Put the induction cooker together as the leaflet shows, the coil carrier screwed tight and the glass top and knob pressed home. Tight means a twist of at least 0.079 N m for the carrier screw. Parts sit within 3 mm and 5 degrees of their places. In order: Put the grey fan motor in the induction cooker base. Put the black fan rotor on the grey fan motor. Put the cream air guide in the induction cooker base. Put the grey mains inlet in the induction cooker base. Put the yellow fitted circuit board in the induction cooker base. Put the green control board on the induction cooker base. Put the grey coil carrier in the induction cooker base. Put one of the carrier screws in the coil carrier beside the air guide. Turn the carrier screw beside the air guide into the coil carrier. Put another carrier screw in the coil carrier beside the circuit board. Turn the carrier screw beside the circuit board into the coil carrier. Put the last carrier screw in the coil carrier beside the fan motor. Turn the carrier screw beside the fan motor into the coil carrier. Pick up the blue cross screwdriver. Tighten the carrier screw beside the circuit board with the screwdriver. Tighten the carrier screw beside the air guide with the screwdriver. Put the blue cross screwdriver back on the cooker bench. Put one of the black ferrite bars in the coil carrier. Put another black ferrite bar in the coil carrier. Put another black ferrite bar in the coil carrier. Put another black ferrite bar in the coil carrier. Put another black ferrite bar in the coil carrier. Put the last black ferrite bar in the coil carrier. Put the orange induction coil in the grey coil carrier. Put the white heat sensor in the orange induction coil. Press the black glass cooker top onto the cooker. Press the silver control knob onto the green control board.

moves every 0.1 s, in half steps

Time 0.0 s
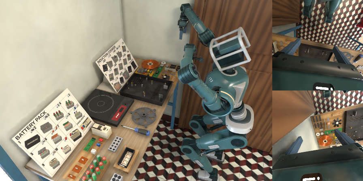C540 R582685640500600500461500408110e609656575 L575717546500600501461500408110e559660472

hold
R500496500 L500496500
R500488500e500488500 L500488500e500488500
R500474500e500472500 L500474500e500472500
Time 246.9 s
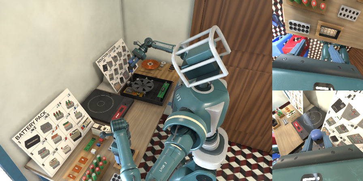C540 R477711578434556451441502581032e580687571 L474726396500600500539500592080e498683326

R500508500500512500500
R498508502500522498500
R498508502500528498500
R498508502500532498500
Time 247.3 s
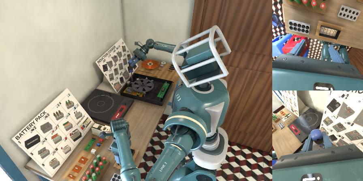C540 R477711578427556461454501589032e586686572 L474726396500600500539500592080e498683326

R498508502500534498500
R498508502500534498500
R500508502500534498500
R501508504500534498500
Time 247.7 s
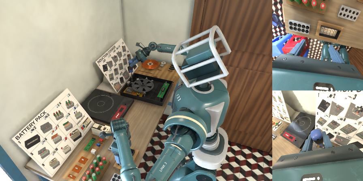C540 R476711579420556481478501598032e594684572 L474726396500600500539500592080e498683326

R501508504499534496500
R500510502499534496500
R500510502500534498500
R500510502498532498500
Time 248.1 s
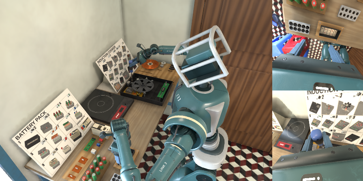C540 R476711580418556503504501600032e597683571 L474726396500600500539500592080e498683326

R500510502498528498500
R500510502498524498500
R500510502498514498500
hold
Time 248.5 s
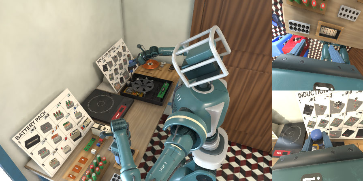C540 R476711580419556516520501598032e596683572 L474726396500600500539500592080e498683326

hold
R500510500498510498500
R500510500497522496500
R498510500499528496500
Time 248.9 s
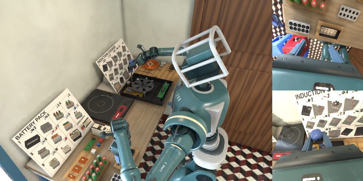C540 R476711581421556523528501596032e595683572 L474726396500600500539500592080e498683326

R500510500498530498500e480500502
R500510502498532498500e478498502
R500510502498532498500
R500510502498528498500
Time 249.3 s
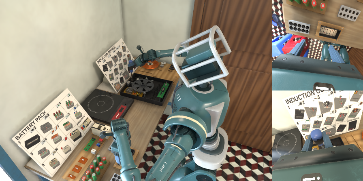C540 R477711581428557541550500587032e590683572 L474726396500600500539500592080e498683326

R500510502498522500500
R500508500496512501500
hold
hold
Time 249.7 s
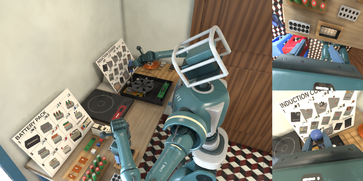C540 R477711581433556548558501581032e587684572 L474726396500600500539500592080e498683326

R500510500498510498500
R500510500498522498500
R500508500498528500500
R500508502496530501500
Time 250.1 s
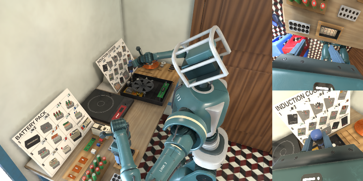C540 R477711581440556556568500573032e583684572 L474726396500600500539500592080e498683326

R500508502496530501500
R500508500498530500500
R500510500498526500500
R500510500496520501500
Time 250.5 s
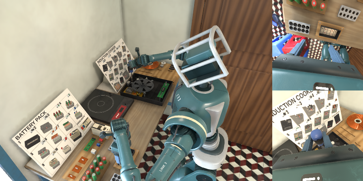C540 R478711582453556568582500557032e574686570 L474726396500600500539500592080e498683326

R498510500496512501500
hold
hold
hold
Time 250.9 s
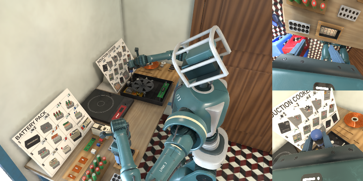C540 R478711582457557570585500552032e572686570 L474726396500600500539500592080e498683326

R500504500498494500500
R500498502498490500500
R500488502
R500480500498492500500
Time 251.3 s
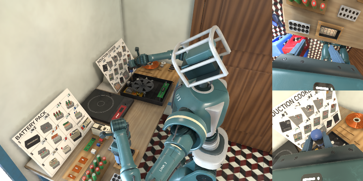C540 R478710582454557568583501556032e574685570 L474726396500600500539500592080e498683326

R496480499500476500500
R494486499500458502500
R492492499500442500500
R491496496500430500500
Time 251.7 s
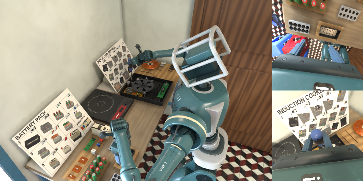C540 R476707582436558551563501577032e584684572 L474726396500600500539500592080e498683326

R493498493500430500500
R495500495500434500500
R497500494500436500500
R499498496500440502500
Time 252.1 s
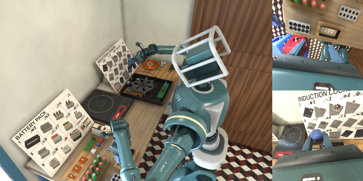C540 R475707580420558513517501598032e594682572 L474726396500600500539500592080e498683326

R499498496500444502500
R499500496500442500500
R501500492500440500500e464504503
R502500491500434500500e447506500
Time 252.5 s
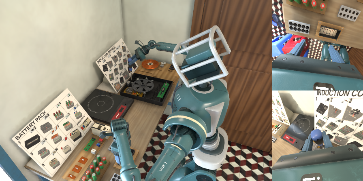C540 R475707579422558477474502597032e591683572 L474726396500600500539500592080e498683326

R505498493500428502500
R507502493500430502500
R507504495500438502500
R507504495502446500500
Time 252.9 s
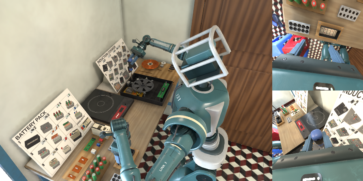C540 R476707578442556441430502571032e572685570 L474726396500600500539500592080e498683326

R506508497502460500500
R504510499502474500500
R502508500500488500500
R500504500500496500500
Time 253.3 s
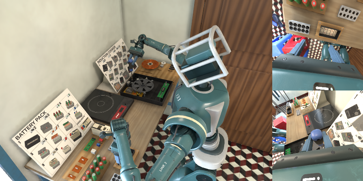C540 R477709578455556430416501555032e558683565 L474726396500600500539500592080e498683326

hold
hold
hold
hold
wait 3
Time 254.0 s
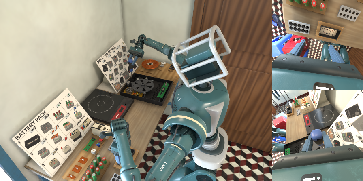C540 R477709578456556430416501554032e557683565 L474726396500600500539500592080e498683326

R500506500502502500500
R500512502502506498500
R500512502
R500510502500502500500
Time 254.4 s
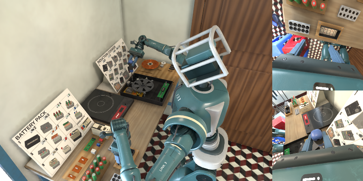C540 R477711578454557432418502557032e559684566 L474726396500600500539500592080e498683326

R498506500500510502500
R498502500500522502500
R498500502500530502500
R498500502500532500500
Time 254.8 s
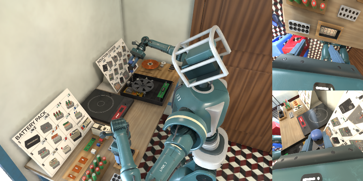C540 R477712578443557441429501570032e569686569 L474726396500600500539500592080e498683326

R498500502500534500500
R498500502498534500500
R498500502498532500500
R498502502500532500500
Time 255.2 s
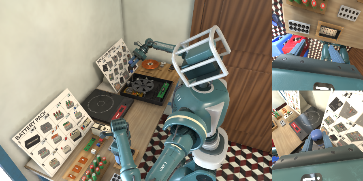C540 R477712579430557457449502586032e582687571 L474726396500600500539500592080e498683326

R498502502500534500500
R498502502500534500500
R498502502500532500500
R498502502500532500500
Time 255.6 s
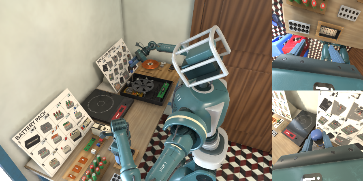C540 R476712579421557477472501596032e591685572 L474726396500600500539500592080e498683326

R498502502498528500500
R500502500498522500500
R500502500498512500500
R498502498498504500500
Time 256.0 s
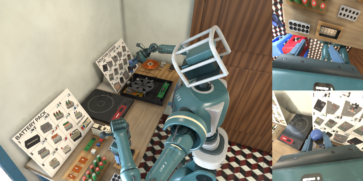C540 R477712579419557488486501599032e595684572 L474726396500600500539500592080e498683326

hold
hold
R500502500500510500500
R500502502500522500500
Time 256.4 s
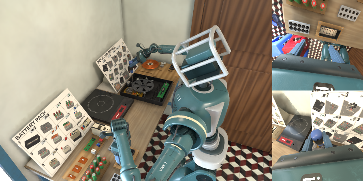C540 R476712580418557492491501600032e596683572 L474726396500600500539500592080e498683326

R500504502500528500500
R498504502498530498500
R499504504498530498500
R500504502498530498500
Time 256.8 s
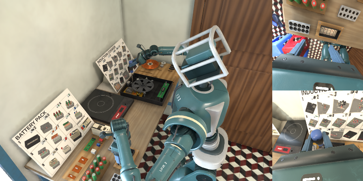C540 R476712580419557511514501599032e597683572 L474726396500600500539500592080e498683326

R500502502500528500500
R498502502500522500500
R498502502498512500500
hold
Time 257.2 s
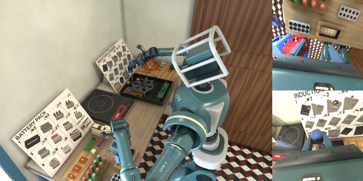C540 R477712581421557522527501596032e595683572 L474726396500600500539500592080e498683326

hold
hold
R500502500500510500500
R500504500500520500500e490496502
R500504500498526500500
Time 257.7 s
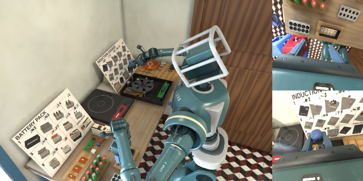C540 R477712581423557528534500594032e594683572 L474726396500600500539500592080e498683326

R498504502498530498500
R498504502498532498500
R500502502498532500500
R500502502500528500500
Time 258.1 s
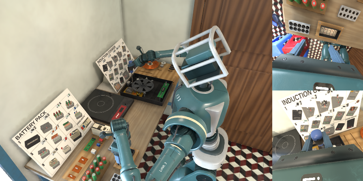C540 R477712581431557545555501584032e589683572 L474726396500600500539500592080e498683326

R500502502500522500500
R500502502498512500500
hold
hold
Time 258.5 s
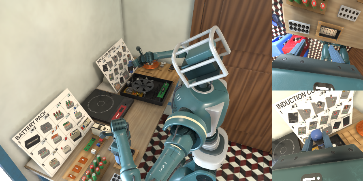C540 R477712582436557551563501578032e585684572 L474726396500600500539500592080e498683326

hold
R500502500500512500500
R500502502500526500500
R500502502500532500500
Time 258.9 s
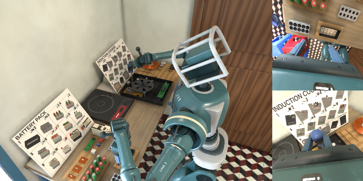C540 R477712582443557559572501569032e582685572 L474726396500600500539500592080e498683326

R500502502498534500500
R500502502498530500500
R500502502500526500500
R500502500500516500500
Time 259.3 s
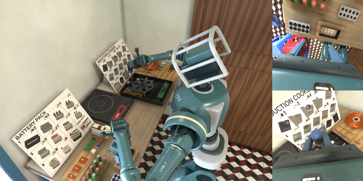C540 R477712582456557569585500553032e573686570 L474726396500600500539500592080e498683326

R500502500
hold
hold
R503500495502494502500
R504496491507490503500
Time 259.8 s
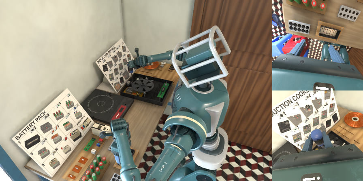C540 R478712582455556570584500554032e573686570 L474726396500600500539500592080e498683326

R505486493505492503500
R502474498500494502500
R496474499500484500500
R494482501500468500500
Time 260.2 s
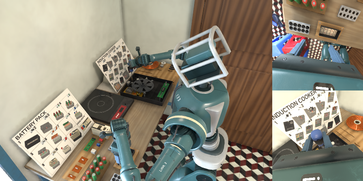C540 R478708580449555567580500561032e576685571 L474726396500600500539500592080e498683326

R492488501500446500500e569482508
R489494498500430500500
R491498496500428500500
R493500495500430500500
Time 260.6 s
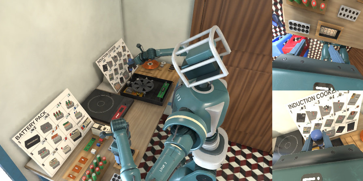C540 R476707580425555537544500590032e591682572 L474726396500600500539500592080e498683326

R493500497500436500500
R496498499500444502500
R498498498500448502500
R499498496500448500500
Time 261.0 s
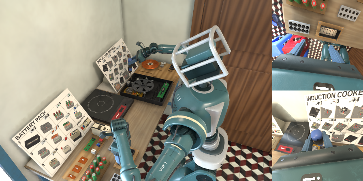C540 R475707579416555501501501600032e596681572 L474726396500600500539500592080e498683326

R499500494500446500500
R501498494500444502500
R503500493500436502500
R503500495500428500500
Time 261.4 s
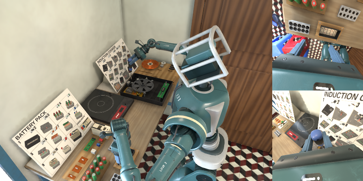C540 R475706578424554465459501591032e588684572 L474726396500600500539500592080e498683326

R505500495500432502500
R506502497500442502500
R506504499502450500500
R504508497502462500500
